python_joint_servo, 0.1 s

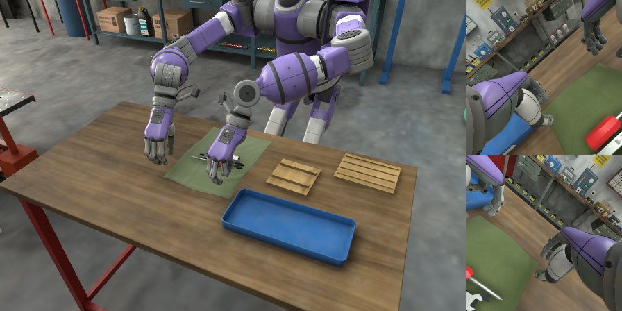R joints 101 21 -63 68 -130 67 -153, 696 -79 903, -1 0 -100, 97 25 -1, 31, tips 15 24 124, 21 70 125, 4 70 125, -12 70 122. L joints 126 27 -110 76 69 -52 58, 674 102 897, -3 0 -100, -100 5 3, 33, tips 15 -23 124, 23 -71 125, 7 -71 126, -10 -40 66. Torso joints 380. Base. Camera 1262 553 1510, -65 -46 -60, -55 84 -4
right.servo_j([1.768, 0.375, -1.103, 1.179, -2.263, 1.174, -2.675])
right.gripper.move(0.031)
right.move_thumb(0.015, 0.024, 0.124)
right.move_index(0.021, 0.070, 0.125)
right.move_middle(0.004, 0.070, 0.125)
right.move_ring(-0.012, 0.070, 0.122)
left.servo_j([2.206, 0.465, -1.915, 1.332, 1.206, -0.915, 1.020])
left.gripper.move(0.033)
left.move_thumb(0.015, -0.023, 0.124)
left.move_index(0.023, -0.071, 0.125)
left.move_middle(0.007, -0.071, 0.126)
left.move_ring(-0.010, -0.040, 0.066)
torso.move(0.380)
base.move(0.000, 0.000, 0.000)

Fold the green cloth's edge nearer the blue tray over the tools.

right.servo_j([1.775, 0.318, -1.117, 1.106, -2.275, 1.143, -2.687])
left.servo_j([2.217, 0.479, -1.945, 1.314, 1.216, -0.852, 0.981])
left.move_index(0.023, -0.070, 0.125)
torso.move(0.379)
